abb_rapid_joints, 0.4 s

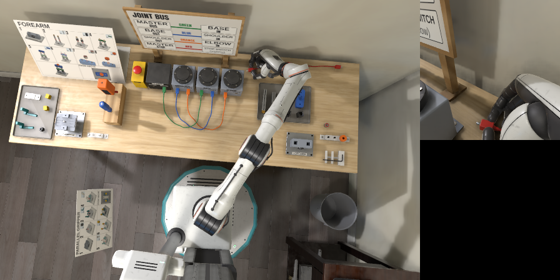R joints 29 57 52 27 82 -74, 780 -173 800, -13 51 -85, 97 25 0, 0, tips 25 50 154, 26 81 157, 9 61 93, -14 58 84, -30 58 76. Torso joints 357. Base. Camera 218 8 2205, 14 1 -99, 5 -100 0
MoveAbsJ [29.4,57.0,51.7,26.8,81.7,-74.4], vmax, fine, tool0;
g_MoveTo 0.4;
Set_thumb [24.7,49.6,154.2];
Set_index [25.7,81.1,156.5];
Set_middle [9.2,61.4,93.3];
Set_ring [-14.1,57.9,83.5];
Set_little [-30.4,57.8,75.7];
Set_torso [357.2];
Set_base [0.0,0.0,0.0];

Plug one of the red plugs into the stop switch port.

MoveAbsJ [29.2,53.4,54.4,25.8,79.5,-68.7], vmax, fine, tool0;
g_MoveTo 0.2;
Set_thumb [27.7,71.5,142.8];
Set_index [30.7,59.2,143.2];
Set_middle [9.2,63.4,90.0];
Set_ring [-14.0,60.2,79.4];
Set_little [-30.6,59.4,71.8];
Set_base [0.1,0.1,0.0];
